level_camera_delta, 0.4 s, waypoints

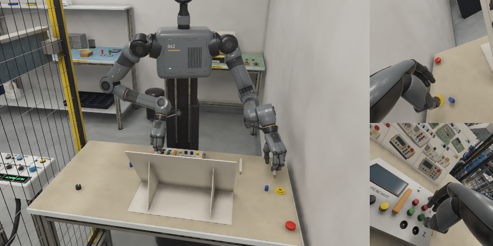R -125 789 1278, 0 100 0, -26 0 -96, 24, tips 17 27 123, 25 67 125, 6 67 125, -13 40 66. L 364 724 1029, 0 100 0, -34 0 94, 35, tips 17 -21 123, 26 -72 125, 6 -72 125, -13 -40 66. Camera 863, 0 45 89, 100 0 0

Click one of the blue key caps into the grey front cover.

R426502464500500500506t500497500i500503500m500503500r500500500 L500500500500500500499t500500500i500500500m500501500r500500500
